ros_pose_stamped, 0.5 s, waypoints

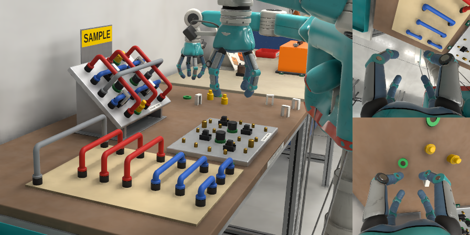R 443 -618 94, 0 1 -100, -24 97 1, 46, tips 0 -30 123, 29 0 123, 0 29 123, -30 0 123. L 398 299 253, 0 -1 -100, 71 -71 0, 70, tips 0 42 123, 41 0 123, 0 -42 123, -41 0 123. Base. Camera 520 1317 477, -1 -96 -27, -100 0 3
right_pose: {position: {x: 0.4429, y: -0.6177, z: 0.0937}, orientation: {x: 0.121, y: -0.993, z: -0.005, w: 0.002}}
right_gripper: {position: 0.0459}
right_thumb: {thumb_x: 0.0000, thumb_y: -0.0299, thumb_z: 0.1234}
right_index: {index_x: 0.0294, index_y: 0.0000, index_z: 0.1231}
right_middle: {middle_x: 0.0000, middle_y: 0.0294, middle_z: 0.1229}
right_ring: {ring_x: -0.0297, ring_y: 0.0000, ring_z: 0.1229}
left_pose: {position: {x: 0.3981, y: 0.2990, z: 0.2531}, orientation: {x: 0.924, y: 0.382, z: -0.002, w: 0.003}}
left_gripper: {position: 0.0699}
left_thumb: {thumb_x: 0.0000, thumb_y: 0.0418, thumb_z: 0.1232}
left_index: {index_x: 0.0415, index_y: 0.0000, index_z: 0.1232}
left_middle: {middle_x: 0.0000, middle_y: -0.0415, middle_z: 0.1232}
left_ring: {ring_x: -0.0415, ring_y: 0.0000, ring_z: 0.1232}
base: {forward: 0.0000, left: 0.0000, turn_left: 0.000}

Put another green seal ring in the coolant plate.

right_pose: {position: {x: 0.4522, y: -0.6482, z: 0.0298}, orientation: {x: 0.119, y: -0.993, z: 0.000, w: 0.001}}
right_gripper: {position: 0.0460}
right_thumb: {thumb_x: 0.0000, thumb_y: -0.0300, thumb_z: 0.1233}
right_index: {index_x: 0.0287, index_y: 0.0000, index_z: 0.1230}
right_middle: {middle_x: 0.0000, middle_y: 0.0287, middle_z: 0.1228}
right_ring: {ring_x: -0.0290, ring_y: 0.0000, ring_z: 0.1228}
left_pose: {position: {x: 0.3982, y: 0.2990, z: 0.2531}, orientation: {x: 0.924, y: 0.382, z: -0.002, w: 0.002}}
left_gripper: {position: 0.0698}
left_thumb: {thumb_x: 0.0000, thumb_y: 0.0413, thumb_z: 0.1235}
left_index: {index_x: 0.0421, index_y: 0.0000, index_z: 0.1228}
left_middle: {middle_x: 0.0000, middle_y: -0.0421, middle_z: 0.1228}
left_ring: {ring_x: -0.0421, ring_y: 0.0000, ring_z: 0.1228}
base: {forward: -0.0002, left: 0.0000, turn_left: 0.000}
